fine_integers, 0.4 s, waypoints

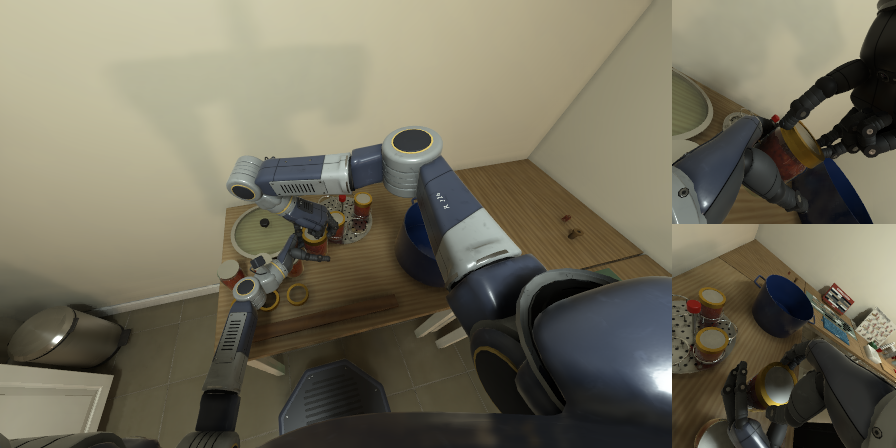R 471 -44 245, 0 0 -100, -17 -99 0, 63, tips 14 7 124, 23 85 125, 6 85 125, -10 43 56, -22 42 51. L 472 -62 187, 0 -100 -7, -100 0 0, 96, tips 15 12 123, 21 -105 124, 4 -106 125, -13 -107 122, -28 -102 104. Base. Camera 107 -17 743, 60 -14 -79, -23 -97 0
47093,-4366,24474,-31291,2606,-34,6283,1441,700,12444,2270,8514,12525,563,8451,12515,-983,4325,5597,-2204,4208,5063,47208,-6176,18722,12610,-12599,11734,9600,1484,1188,12274,2146,-10539,12405,387,-10616,12517,-1276,-10661,12157,-2757,-10183,10360,0,0,0

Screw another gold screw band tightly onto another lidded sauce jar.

47064,-4446,24555,-31390,828,-15,4881,1641,4384,11753,2097,6497,12312,597,6918,12202,-1003,4263,5582,-2171,4211,5054,47137,-6224,18681,12611,-12564,11736,9600,1483,1278,12274,2139,-10546,12402,396,-10612,12547,-1270,-10682,12151,-2837,-10435,10184,57,-24,0
